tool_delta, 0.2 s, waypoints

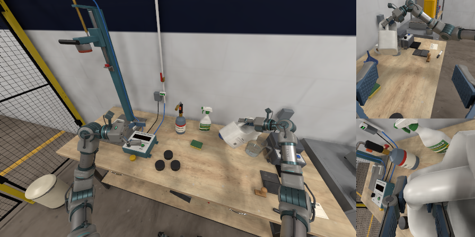R 416 506 585, -55 45 70, 69 72 8, 23. L -151 377 361, 100 9 5, 4 4 -100, 96. Base. Camera 1720, 0 63 77, 100 0 0

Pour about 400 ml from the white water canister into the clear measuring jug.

R514508498503508515477 L500501499500500500500 B500500500
